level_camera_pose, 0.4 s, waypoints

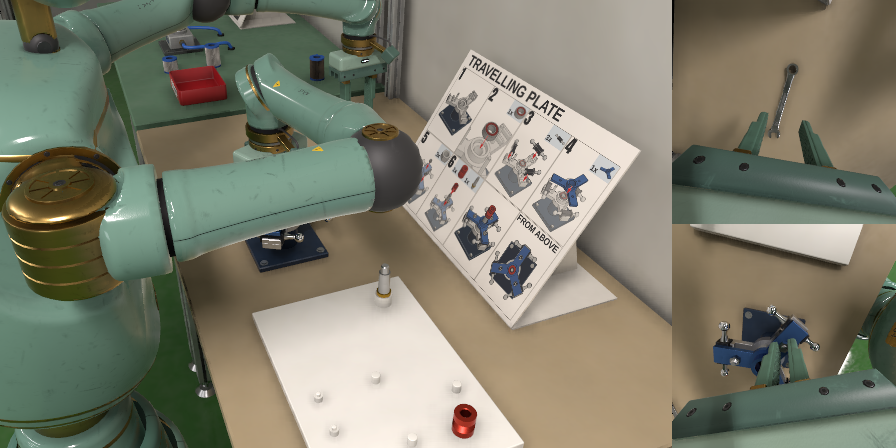R -97 555 863, 0 100 0, -69 1 -72, 12. L 44 546 1246, 0 100 -1, -86 0 -52, 44. Base. Camera 640, 0 56 83, 100 0 0
R476639466500600500431501428012 L511637562500600499414500448044 B500500500

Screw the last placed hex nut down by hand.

R476639466500600500401500485009
